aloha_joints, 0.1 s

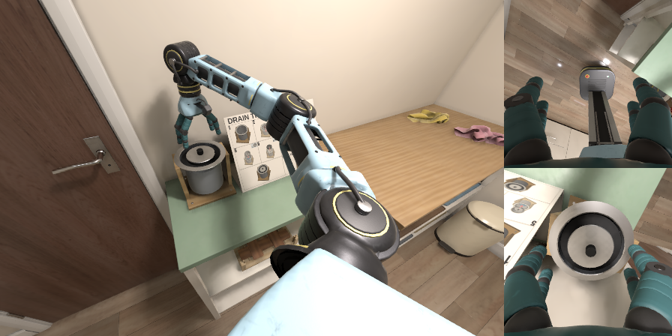R joints 95 55 -74 71 -94 110 118, 537 -399 252, 1 0 -100, 21 98 0, 105, tips 18 -61 132, 19 60 132, -19 61 132, -19 -60 132. L joints 106 30 -74 88 -76 114 -27, 462 115 331, 0 0 -100, 0 -100 0, 112, tips 19 66 131, 19 -66 131, -19 -66 131, -19 66 131. Torso joints 680. Base. Head -56 41. Camera 103 -70 568, 42 -62 -66, -82 -57 0
[1.849, 0.523, -1.294, 1.539, -1.323, 1.984, -0.468, 1.00, 0.019, 0.066, 0.131, 0.019, -0.066, 0.131, -0.019, -0.066, 0.131, -0.019, 0.066, 0.131, 1.659, 0.964, -1.288, 1.235, -1.648, 1.912, 2.051, 0.94, 0.018, -0.061, 0.132, 0.019, 0.060, 0.132, -0.019, 0.061, 0.132, -0.019, -0.060, 0.132, 0.680, 0.000, 0.000, 0.000, -0.969, 0.724]

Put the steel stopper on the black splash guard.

[1.849, 0.523, -1.295, 1.539, -1.324, 1.984, -0.468, 1.00, 0.019, 0.066, 0.131, 0.019, -0.066, 0.131, -0.019, -0.066, 0.131, -0.019, 0.066, 0.131, 1.660, 1.174, -1.237, 1.518, -1.557, 1.986, 2.139, 1.00, 0.018, -0.066, 0.131, 0.019, 0.066, 0.131, -0.019, 0.066, 0.131, -0.019, -0.066, 0.131, 0.680, 0.000, 0.000, 0.000, -0.969, 0.724]
